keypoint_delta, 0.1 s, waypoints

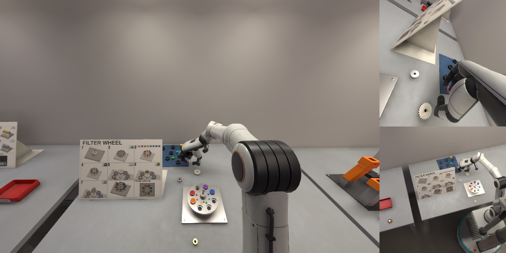R 1 588 605, 1 100 -2, -93 2 38, 17, tips 24 39 155, 24 94 156, 9 62 105, -14 58 93, -30 56 84. Base. Camera 629, 0 47 88, 100 0 0

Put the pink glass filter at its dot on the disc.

R481510537502501504494499508t500500500i500500500m500500499r500500500l500500500 B500500500
